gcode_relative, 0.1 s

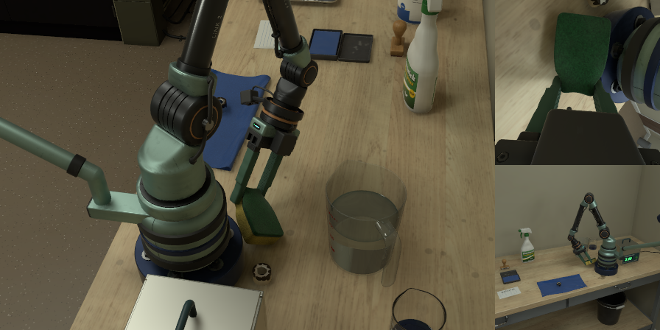R 114 -73 51, -49 31 -82, -57 59 57, 39. Camera -598 -287 825, 70 21 -69, 22 -97 -7

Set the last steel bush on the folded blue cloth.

G91 G1 X3.1 Y2.8 Z0.0 A0.0 B0.0 C1.5 S36.8
